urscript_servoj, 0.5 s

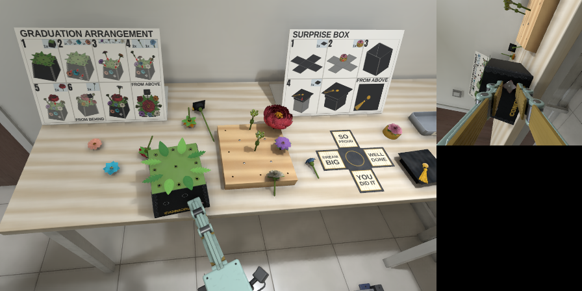R joints 48 94 38 71 99 126, 879 -459 52, 47 87 -13, 7 -18 -98, 33. Torso joints 244. Base. Camera 693 -628 671, 50 34 -80, 63 -78 6
servoj([0.8293, 1.6438, 0.6688, 1.2473, 1.7249, 2.1991])
rq_move(207)
set_torso([0.244])
set_base([0.000, 0.000, 0.0000])

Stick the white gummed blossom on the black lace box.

servoj([0.8263, 1.6431, 0.6735, 1.2490, 1.7216, 2.1962])
rq_move(189)
set_base([0.000, 0.000, 0.0008])
